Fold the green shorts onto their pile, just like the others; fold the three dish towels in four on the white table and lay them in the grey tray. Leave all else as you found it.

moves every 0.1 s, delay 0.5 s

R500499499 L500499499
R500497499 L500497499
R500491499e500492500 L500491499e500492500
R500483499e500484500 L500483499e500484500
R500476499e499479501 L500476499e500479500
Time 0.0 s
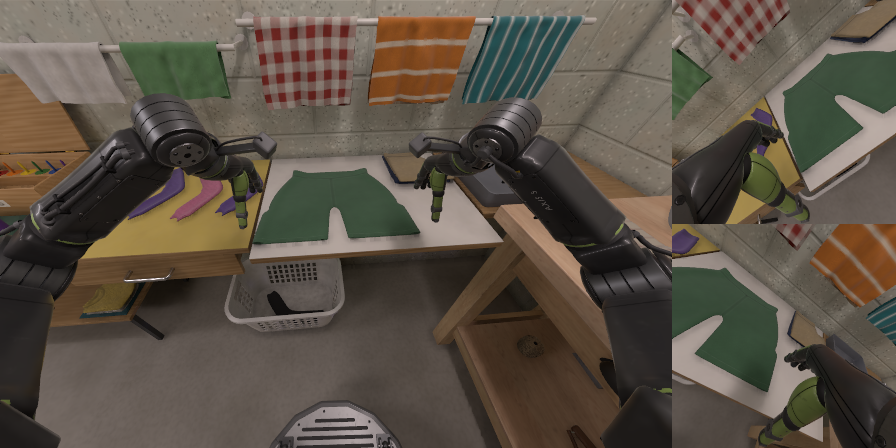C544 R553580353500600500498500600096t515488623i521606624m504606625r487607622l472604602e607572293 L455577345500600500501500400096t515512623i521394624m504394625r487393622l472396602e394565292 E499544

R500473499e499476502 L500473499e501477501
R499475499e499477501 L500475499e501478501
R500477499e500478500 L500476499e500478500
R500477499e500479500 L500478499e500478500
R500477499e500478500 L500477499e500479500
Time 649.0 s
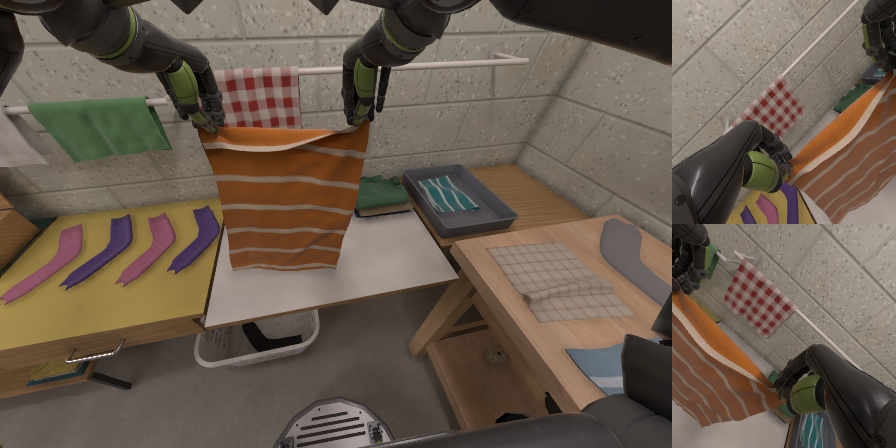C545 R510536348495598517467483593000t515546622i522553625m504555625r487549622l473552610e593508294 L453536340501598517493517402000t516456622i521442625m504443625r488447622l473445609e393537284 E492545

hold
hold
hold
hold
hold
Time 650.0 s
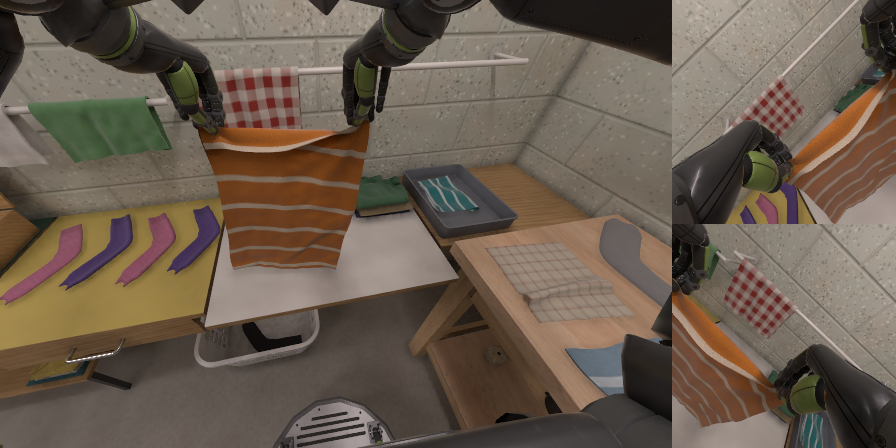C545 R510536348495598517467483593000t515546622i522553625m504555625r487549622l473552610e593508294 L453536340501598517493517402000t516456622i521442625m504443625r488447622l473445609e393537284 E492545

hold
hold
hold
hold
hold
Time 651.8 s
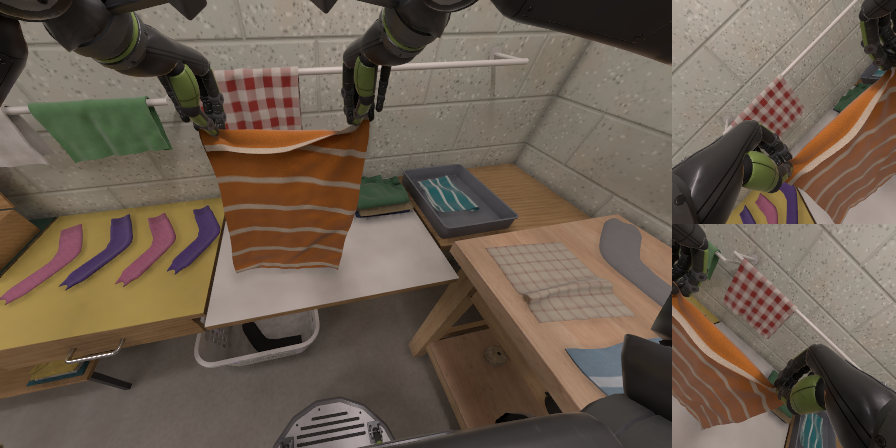C545 R509536348495598517467483593000t515546622i522553625m504555625r487549622l473552610e592508294 L453537340501598517493517402000t516456622i521442625m504443625r488447622l473445609e393538284 E492545

R500498499 L500503498
L500501499
hold
hold
hold
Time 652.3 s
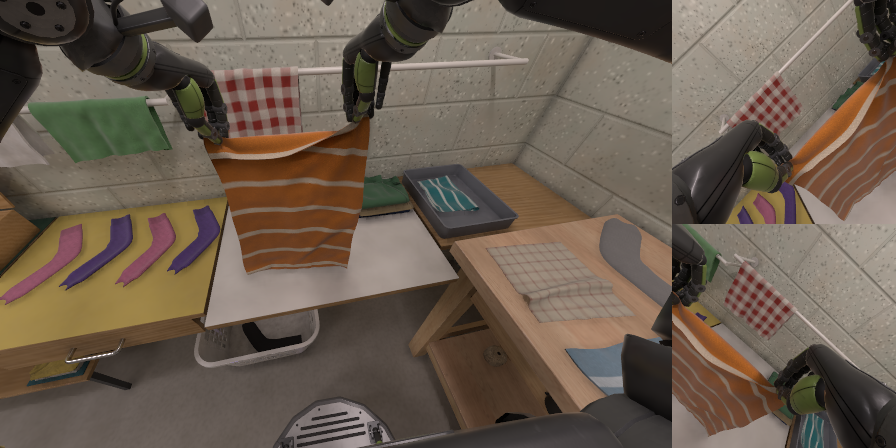C545 R509535348494598516466482592000t515546622i522553625m504555625r487549622l473552610e592508294 L453541340501599517493517402000t516456622i521442625m504443625r488447622l473445609e392540284 E492545

hold
hold
hold
hold
hold
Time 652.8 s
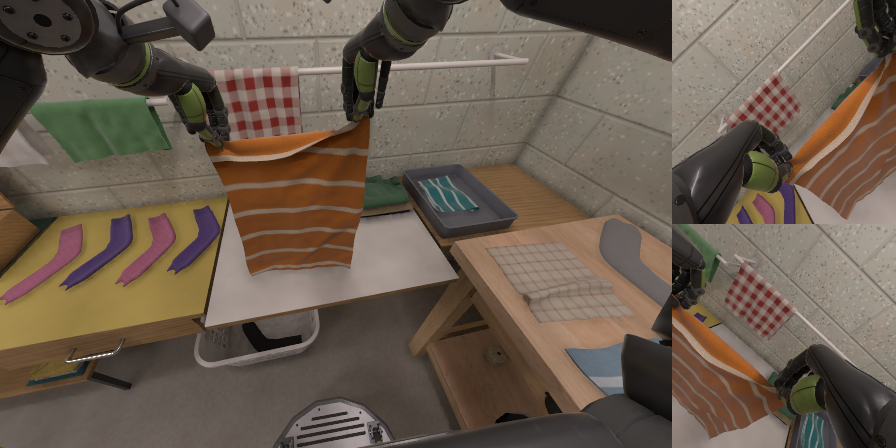C545 R509535348494598516466482592000t515546622i522553625m504555625r487549622l473552610e592508294 L453542340501599517493517402000t516456622i521442625m504443625r488447622l473445609e392541283 E492545

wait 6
R500498498 L501502499
R501497495500501499500 L501504497
R502497486 L502502486500499499500
R503499480500500500500 L503500480
R501504498e501500500 L500503498
R497511526e492505511 L496511526
R492528552e484514523 L493528552
R491545564e481523529 L491545564
R492552558e483526527 L492553558
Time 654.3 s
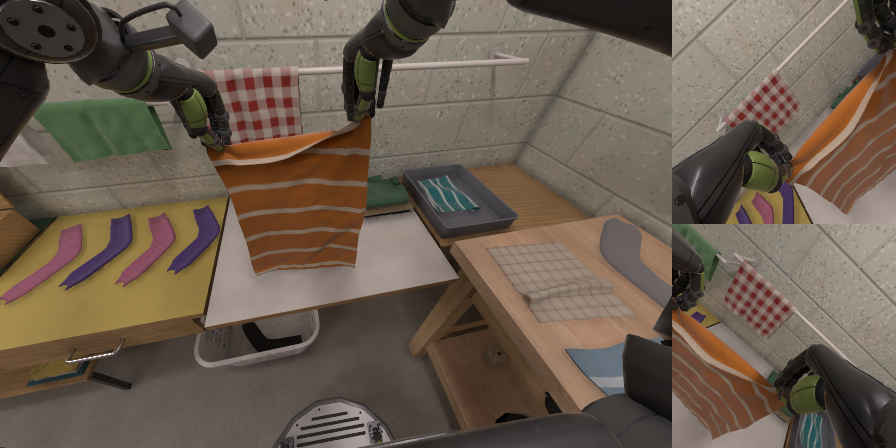C545 R510534347495599516467483593000t515546622i522553625m504555625r487549622l473552610e593507293 L454543339501599517493517402000t516456622i521442625m504443625r488447622l473445609e391542283 E492545

R494551545e486526523 L493552545
R495548536e485525521 L495548537
R495545535e483525520 L495545536
R495543535e481526519 L495543536501500501500
R496541535e480525517 L495541535
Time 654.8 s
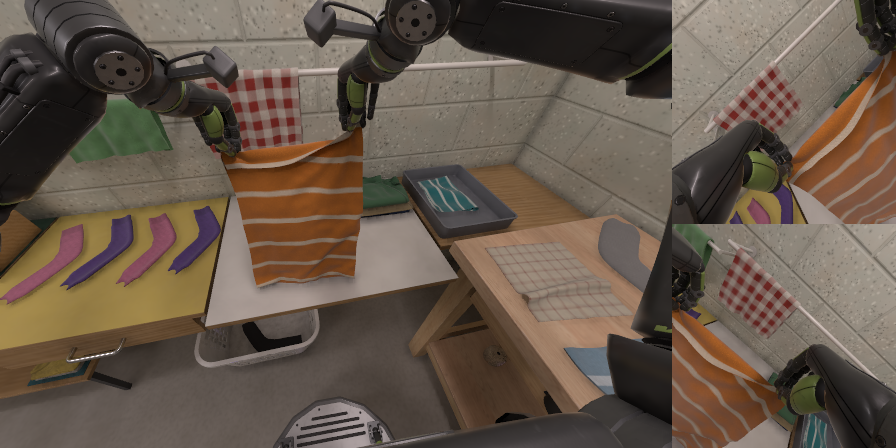C545 R507546362495599516466484593000t515546622i522553625m504555625r487549622l473551610e588513301 L451555354502599516494516402000t516456622i521442625m504443625r488447622l473445609e393549286 E492545

R496536532 L496537532
R496531528 L496532528
R496525522 L497525522
R497520517 L498521517
R499514511 L499514511
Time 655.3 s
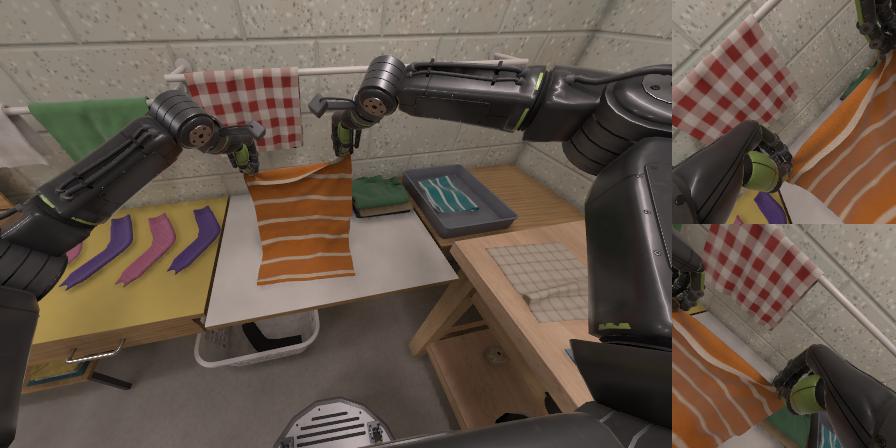C545 R504572384495599515466484593000t515546621i522553625m504555625r487549622l473551610e580526312 L448581376502599516494516402000t516456622i521442625m504443625r488447622l473445609e397561289 E492545

R499510507 L499510507
R500504504 L499504504
hold
hold
hold
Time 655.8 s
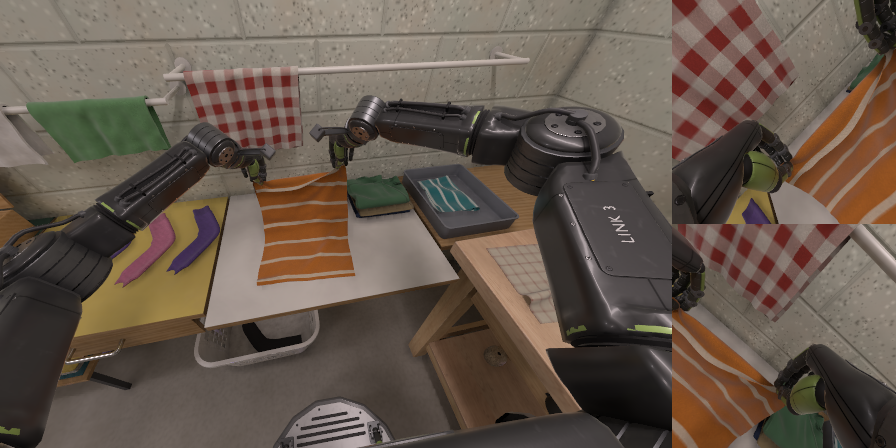C545 R502588398494599516466484593000t515546621i522553625m504555625r487549622l473551610e571537317 L446597390501599517494517402000t516456622i521442625m504443625r488447622l473445609e405567293 E492545

hold
hold
hold
hold
hold
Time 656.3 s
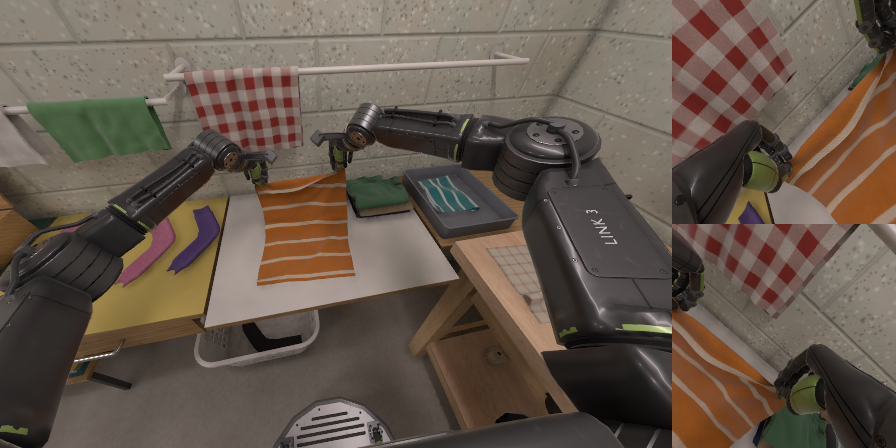C545 R502591401494599516467483593000t515546621i522553625m504555625r487549622l473551610e569539318 L446600393501599517494517402000t516456622i521442625m504443625r488447622l473445609e407569294 E492545

R500504494 L500504497499501500500
R501510490501500500500 L500510495
R501513488 L500513493498500500500
R501513487502500501500e507503499 L500513491498500500500
R501513485e508502498 L501512489497500500500e497503497
R503513483501500501500e509503498 L501511487497500501500e497503497
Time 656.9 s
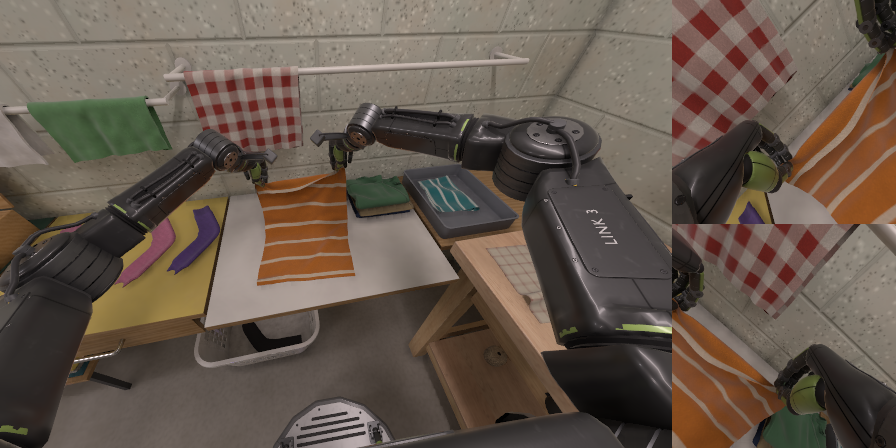C545 R502591401494599516467483593000t515546621i522553625m504555625r487549622l473551610e569539318 L446600393501599517494517402000t516456622i521442625m504443625r488447622l473445609e407569294 E492545

R503513481501500501500 L501510484497500501500e495503496
R503513479502499501500 L502511481496500500500
R503513478 L503511480496500500500
R504513477501500500500 L502511480496500500500
R503513476502500500500 L502511479496500500500
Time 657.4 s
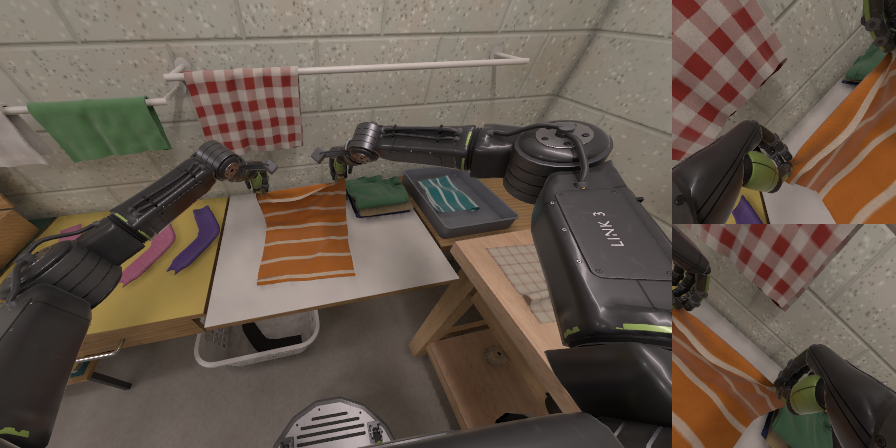C545 R502598395494598518467480592000t515546621i522553625m504555625r487549622l473551610e573540317 L446607389501599513493513401000t516456622i521442625m504443625r488447622l473445609e405571292 E492545

R503514476502500501500 L502512479496500500500
R503515476502500501500e508510498 L503512479496500500500
R503515477 L503512480496500500500
R503516477501501500500 L502512479496499501500
R503516476502501501500 L502512479496499501500
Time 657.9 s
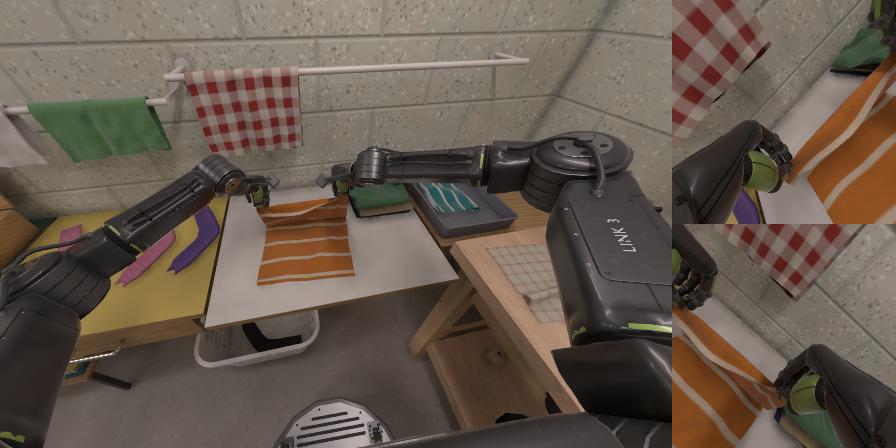C545 R504606385492597521466477591000t515546621i522553625m504555625r487549622l473551610e580543316 L447614380501600507493507400000t516456622i521442625m504443625r488447622l473445609e401574289 E492545

R503515476502501501500 L502511478496499500500
R504515476 L503510478496499500500
R503515476501501500500e505510498 L504509476495499500500
R503514476502501500500e504512498 L503508474494499500500
R503513475e504512498 L503506473494500500500e494499495
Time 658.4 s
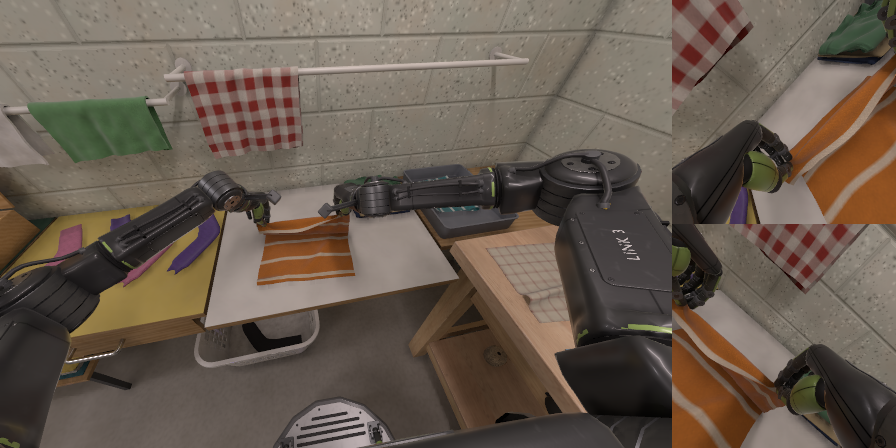C545 R505614373491597525467474591000t515546621i522553625m504555625r487549622l473551610e586549314 L448620369500600500493500400000t516456622i521442625m504443625r488447622l473445609e397577285 E492545

R503512474502500501500e504513497 L504506474495500500500
R503511475502501501500e504513497 L503506478495499501500
R504512477e501512498 L503507481496499501500
R503512481501500500500e501512498 L502508487497500500500
R502513484502500500500e500514498 L501510492
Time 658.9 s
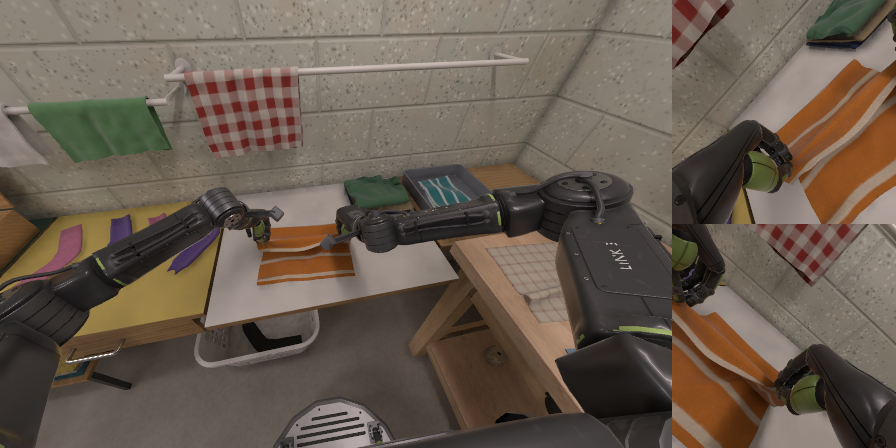C545 R507622361491595528469470590000t515546621i522553625m504555624r487549622l473551610e590556313 L449626357500600491495491400000t516456622i521442625m504443625r488447622l473445609e394580281 E492545

R501513488502500501500e500513498 L500511498
R501515491502500501500e498512499 L500514500
R501516494503500501500 L500515501
R501514495503500501500 L499513502
R501509497 L500508501
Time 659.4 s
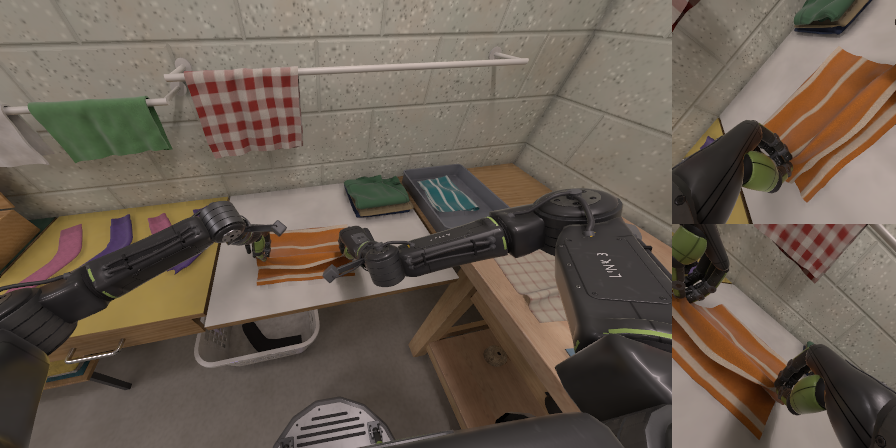C545 R508629349490595531470468590000t515546621i522553625m504555624r487549622l473551610e592562311 L451630346499599483496483401000t516456622i521442625m504443625r488447622l473445609e392580278 E492545

hold
hold
hold
hold
hold
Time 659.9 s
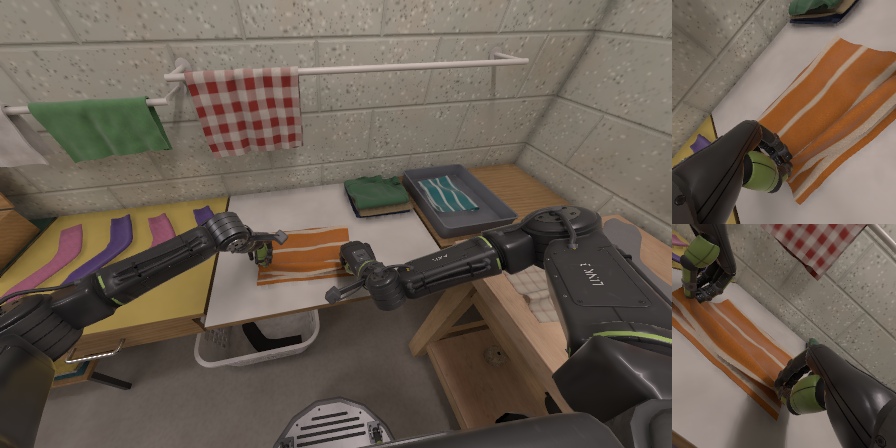C545 R509637345488593535471463588000t515546621i522553625m504555624r487549622l473551610e591570310 L451638346500599483496483402000t516456622i521442625m504443625r488447622l473445609e393584278 E492545

R500499500 L500499500
hold
L500499500
hold
hold
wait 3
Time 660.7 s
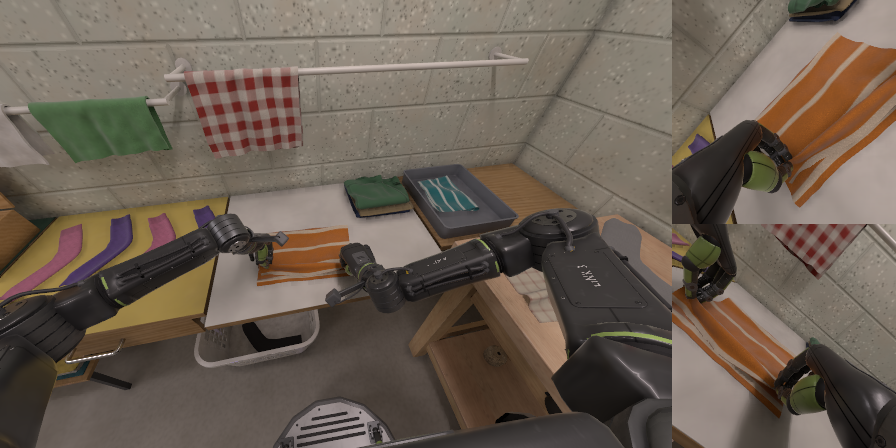C545 R509638345488593535471463588000t515546621i522553625m504555624r487549622l473551610e591571310 L451639346500599483496483402000t516456622i521442625m504443625r488447622l473445609e393584278 E492545

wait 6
R501498497501500500500 L500497496501499500500
R501498495502500501500 L500495493502499500500
R502498494503501501500 L501495491502500500500
R501499494 L501495491502500500500t500491497i500509497
R501500495502500500500t501506498i499494498m500498499r500502500l499502500 L500497493504500500500t500494498i500507498m500503499
R501500496t500495501i499502499m500503500r500507500l500505499 L499499495505500500500t500496499i500506498
R502500497502500501500t500487503i500507500m500506501r501507500l500510500 L499500495506500500500t499499500i500504499m500501500r500498500l499498500
R502500497502500501500t500486503i500507500m500506501r500507499l500507500 L500500495506500500500t499508501i500499499m500497500r500493500l499493500
R501501497t500487502i500509501m500507501r500510500l500509500 L501500495506500500500t499513502i500494500m500493500r500489500l500493500
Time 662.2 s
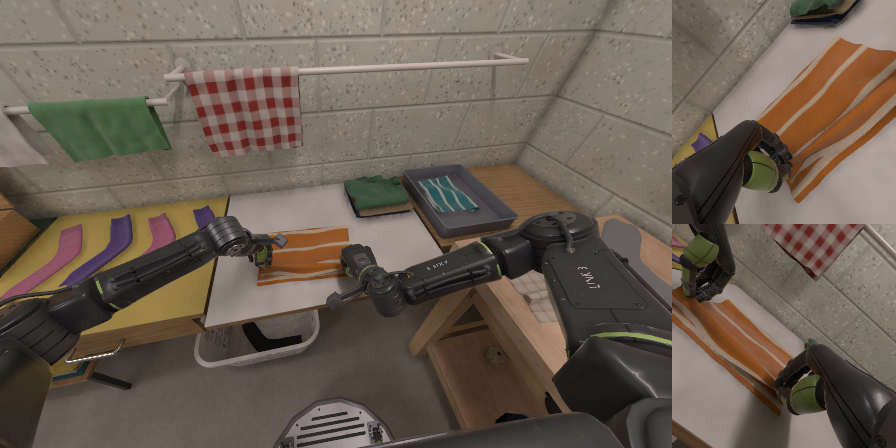C545 R509638344488592537472461588000t515546621i522553625m504555624r487549622l473551610e592572310 L451638345500599485497485401000t516456622i521442625m504443625r488447622l473445609e392584276 E492545

R501501496501500500500m500505500l500507500 L500500494506500500500t499512502m500494500l500492500
R502500495t500495500i500505500m500504500r500507500l500507500 L499499494506500500500t499510501i500493500m500493500r500492500l500492500
R503499494t500496500i500504500m500504500r500505500l500506500e501498500 L499498493505500499500t500507500i500495500m500495500r500495500l500492500
R504499493 L499498492505500499500t500506500i500495500m500495500r500495500l500494500
R504498493t500496500i500503500m500504500r500504500l500504500 L499497493505500500500t500505500i500495500m500495500r500495500l500495500
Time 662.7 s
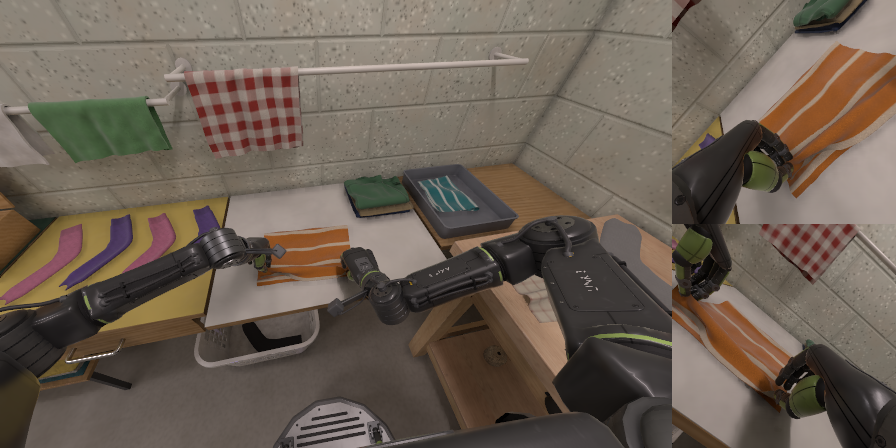C545 R510638342487590541472457586005t515539623i521557625m504559625r488556622l473559609e592573309 L451637342500600493497493400000t516457622i521442625m504443625r488446622l472444609e389585272 E492545

R504499493m500502500l500502500 L498498493505500500500t500504500i500496500l500496500
R504498494t500496500i500504500m500503500r500503500l500503500 L498497493504500500500t500504500i500496500m500496500r500496500l500496500
R503491495498501500500r500502500 L498491494502501500500r500498500
R503483498495502499500t500496500i500504500m500504500r500503500l500504500 L497485496501502500500t500503500i500497500m500497500r500497500l500497500
R503479499494503498500r500503500 L497481497500503500500
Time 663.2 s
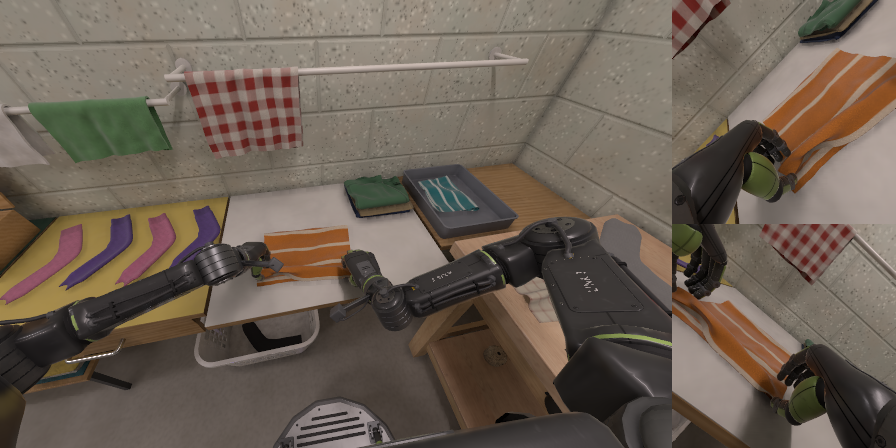C545 R511638340487590542472456586025t515527624i521567625m504567625r488567622l473570609e593574308 L450637340501600505497505400027t515474624i521433625m504432625r488432622l472430609e386587268 E492545

R503479499494503498500t500496500i500503500m500504500r500504500l500504500e500481504 L497481496500503500500t500503500i500498500m500498500r500497500l500497500
R503479499494503498500 L497481496500503500500
R503479499494503498500t500497500i500503500m500503500r500503500l500503500 L497481496500503500500t500503500i500498500m500498500r500498500l500498500
R503480499494503498500r500502500 L497481497500503500500e494487499
R503481499494503499500 L497483497500503500500r500499500e494487499
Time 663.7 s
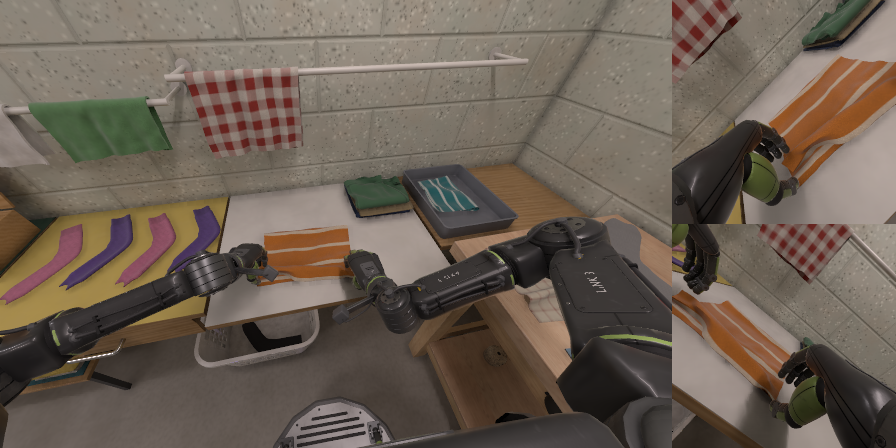C545 R512636338487591540473458587033t515523624i521571625m504571625r488571622l473573609e595572308 L449635337501599510496510401037t515479624i521427625m504427625r488427622l472425609e383586264 E492545

R502487499 L499488497
hold
R500499499500500499500
hold
hold
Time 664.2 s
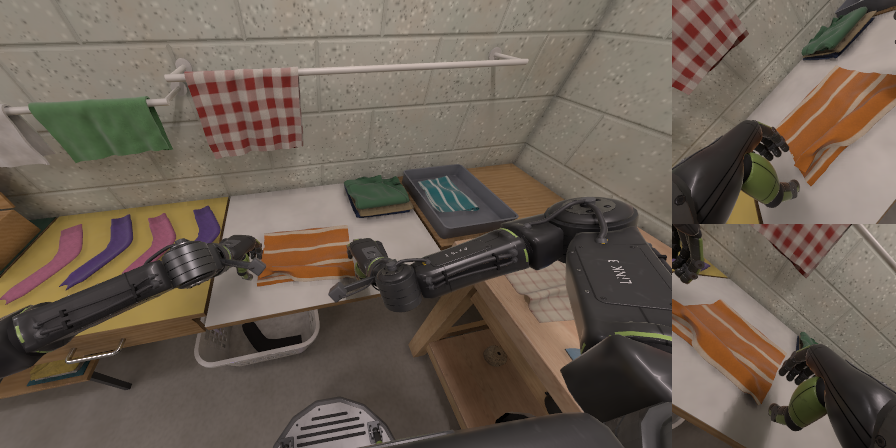C545 R514624337493596529477471593043t514518624i521576625m504576626r487577622l473579609e596563309 L447624336501599510490511401044t515483624i521424625m504424625r488423622l472421609e380580263 E492545

L501502503497499500500t501499500r500501500l500501500
L502505507495497501500t501494500i500502500m500501500r500503500l500503500
L502507509494496501500t500497500i500503500m500503500
L502508510494496501500t500495500m500501500r500504500l500503500
L502511509494496501500t500499500i500503500m500503500
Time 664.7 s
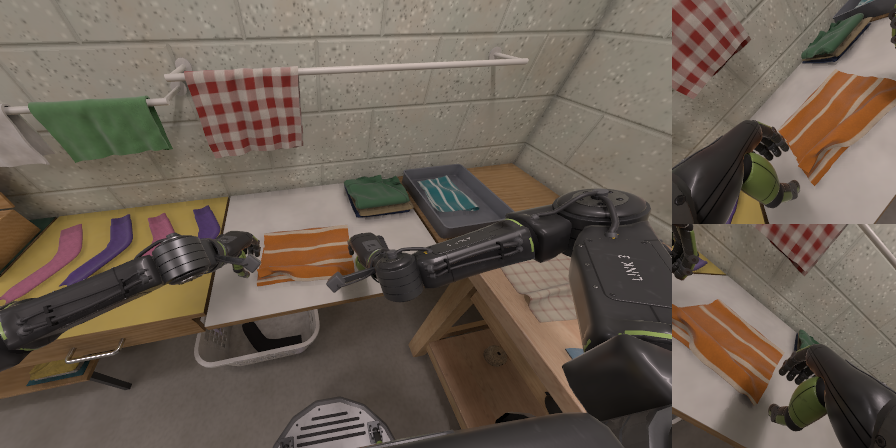C545 R515621337495597526479474594044t514517624i521576625m504577626r487577622l473579609e596560309 L447621335502599510488511401045t515483624i521424625m504424625r488423622l472421609e379578262 E492545

L502513508494496501500t500496499m500501500l500502500
L501515507495496500500t500499500i500502500m500503500r500501500
L501516506496497500500t500496500m500501500r500501500l500502500
L501517504497497500500t500500501i500501500m500502500
L502517503498498500500t500495499i500503500
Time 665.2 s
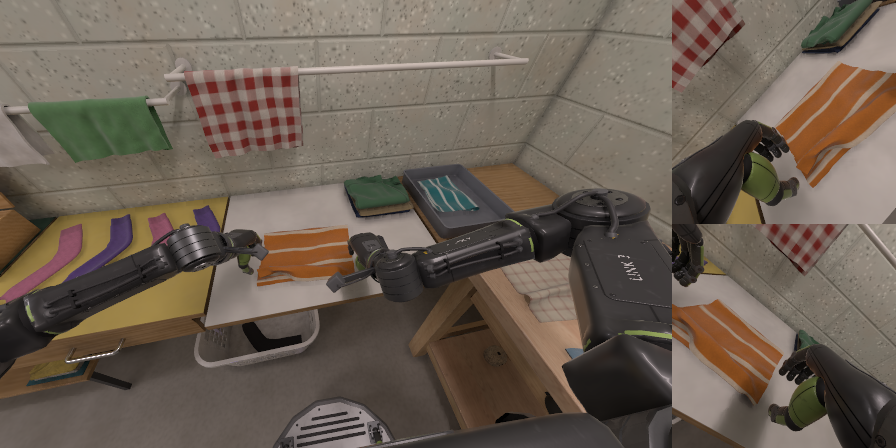C545 R515621337495597526478474594044t514517624i521576625m504577626r487577622l473579609e596560309 L447624338500600503492503400039t515480624i521426625m504425625r488425622l472424609e382579268 E492545

L501517502499498500500t500501500i500499500m500499500
L501515501t500502500i500500501m500501500
L501508500500499500500i500499500
hold
hold
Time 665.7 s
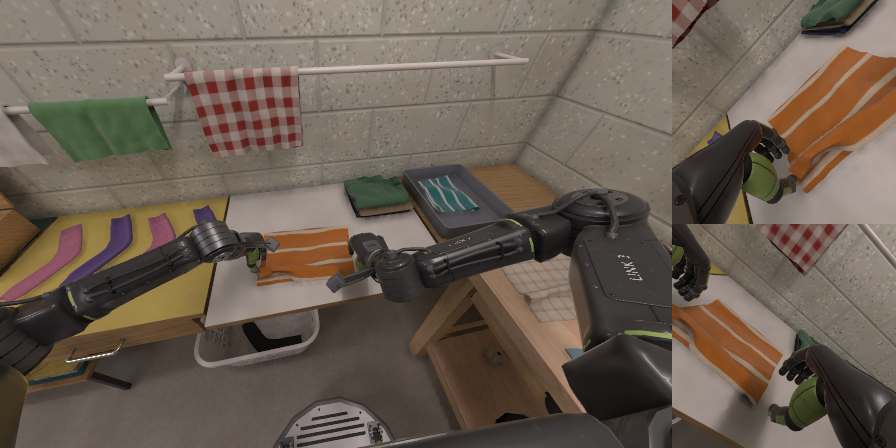C545 R515621337495597526478474594044t514517624i521576625m504577626r487577622l473579609e596560309 L448633342500600493499493400032t515475624i521429625m504428625r488428622l472427609e387582272 E492545

L500499499
Lt500496500i500504500m500504500r500505500l500504500
hold
hold
Lt500497499m501500500r500501500
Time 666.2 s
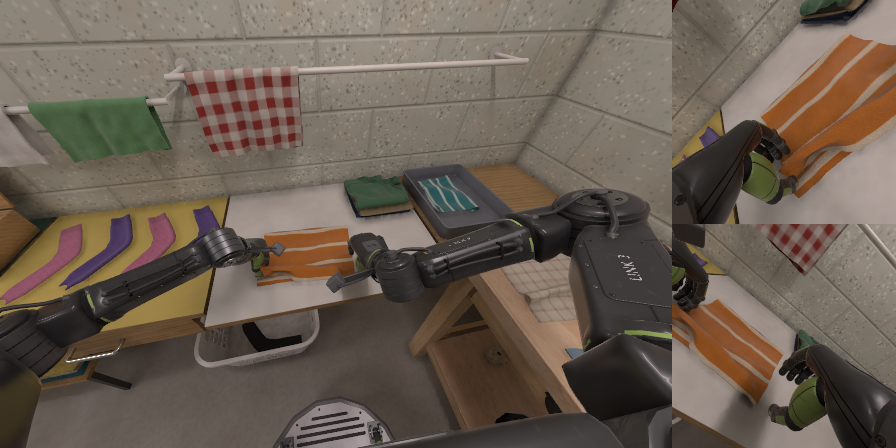C545 R515621337495597526478474594044t514517624i521576625m504577626r487577622l473579609e596560309 L448639343500600491502491400033t515477624i521429625m504430625r488429622l472427609e389585273 E492545

Lt500497500i500504500m500504500r500504500l501504500
hold
Li500504500
Li500501500m500499500
Lt500494499i500502500m500501500
Lt500499500i499500500m501500500
Lt500496499i500502500m500502500
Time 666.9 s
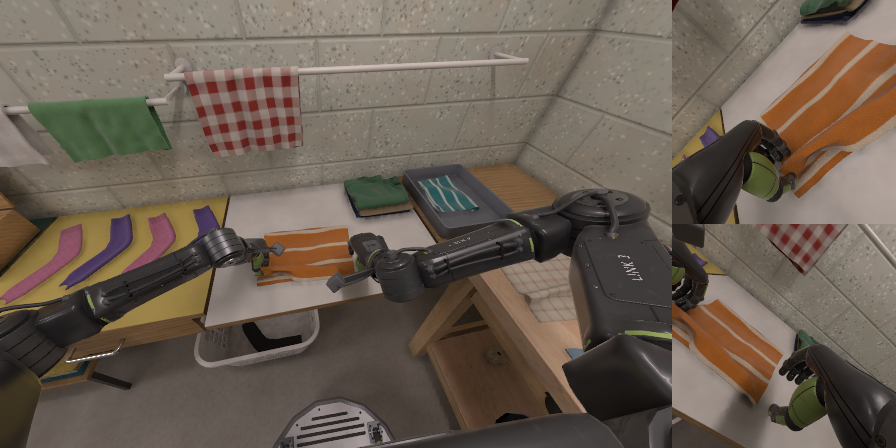C545 R515621337495597526478474594044t514517624i521576625m504577626r487577622l473579609e596560309 L448640343500600491502491400024t515472624i521433625m504433625r488433622l472431609e389585273 E492545

Lt499500500i500501500m500500501r500505500l500505500
Lt500496499i500503499m500501500
Lt500498501i500503500m500504500r500503500l500503500
Lt500501501i500500501m500502500r500501500l500502500
Lt500499500i500501500m500501500r500502500l500503500
Lt500501500i500499500r500501500l500501500
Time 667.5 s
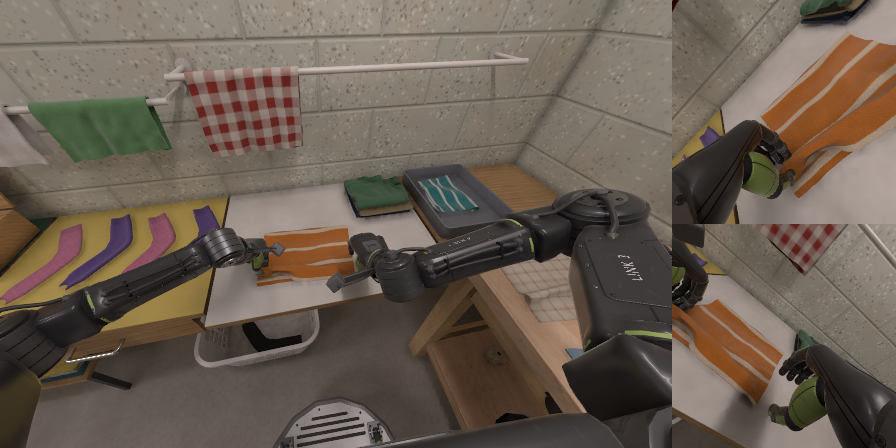C545 R515621337495597526478474594044t514517624i521576625m504577626r487577622l473579609e596560309 L448640343500600491502491400015t515467624i521438625m504437625r488437622l473435609e389585273 E492545

Lt500496499i500502499m500502499r500504500l500503500
Lt501492498i500504499m500503499r500503500
Lt501490497i500506498m500503499
hold
Lm500501500l500501500
